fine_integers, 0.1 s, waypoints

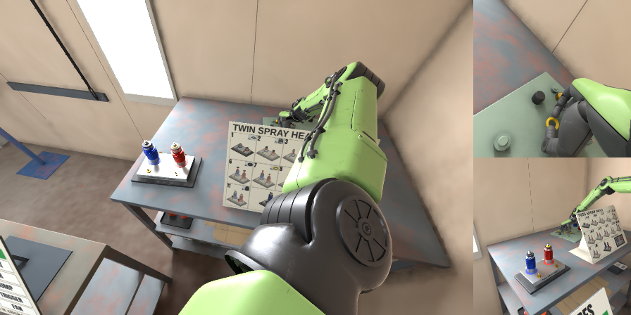R 339 -731 854, 0 0 -100, 76 -65 0, 8, tips 18 30 107, 18 62 108, 6 45 65, -10 42 57. Base. Head -52 50. Camera 97 -62 1457, 39 -51 -77, -79 -61 0
33867,-73108,85436,-28511,-13190,-9,763,1774,3048,10688,1837,6161,10750,647,4461,6459,-1004,4212,5748,0,0,0,-9089,8729

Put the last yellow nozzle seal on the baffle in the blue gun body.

33867,-73108,86936,-28516,-13198,-15,0,1789,3316,10461,1903,5725,10556,649,4476,6457,-1000,4088,5843,2,0,0,-9043,8762
